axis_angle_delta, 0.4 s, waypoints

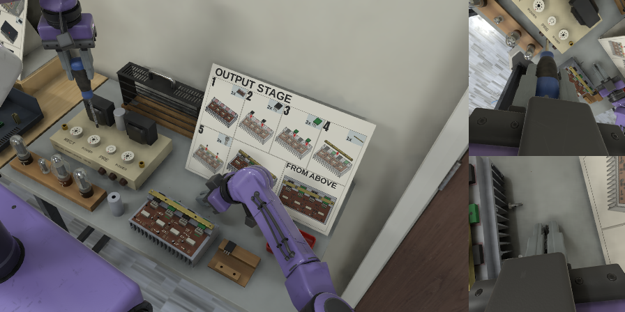R 493 19 819, -2 63 -77, 100 3 0, 8. L 426 287 1142, 0 -1 -100, 65 -76 0, 29. Base. Camera 10 -355 1709, 55 33 -76, 56 -83 4

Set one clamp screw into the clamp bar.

right position: -0.4 0.3 3.3; rotation: -0.88 -0.10 0.45 19.8; gripper: 0.0
left position: 0.0 0.0 0.0; gripper: 0.0
base: 0.0 0.0 0.0
